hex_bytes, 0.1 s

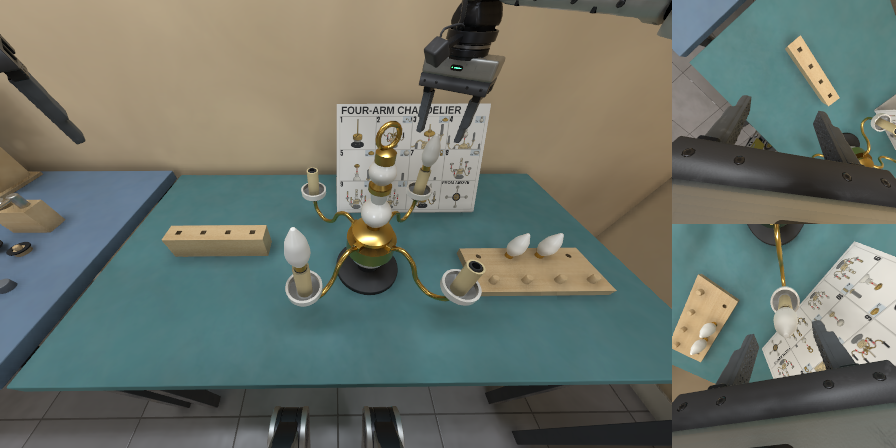R 205 190 443, 1 100 1, -79 0 62, 65. L -354 121 244, -8 98 20, 77 -7 64, 76. Base. Head 0 46. Camera 477, 0 72 70, 100 0 0

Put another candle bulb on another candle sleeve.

7BF7157AB7FE7FD73A60F8008008008008008004F8800800800800800
